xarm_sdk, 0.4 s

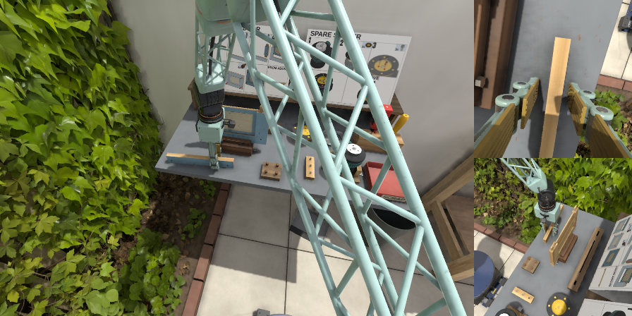R 664 452 834, 0 -1 -100, -100 -10 1, 48. Camera 56 227 1581, 64 14 -75, 21 -98 0
arm.set_servo_cartesian([663.9, 452.2, 834.4, 179.7, -0.3, -84.4])
arm.set_gripper_position(231)

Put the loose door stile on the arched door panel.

arm.set_servo_cartesian([664.0, 451.3, 829.4, 179.9, 0.1, -84.3])
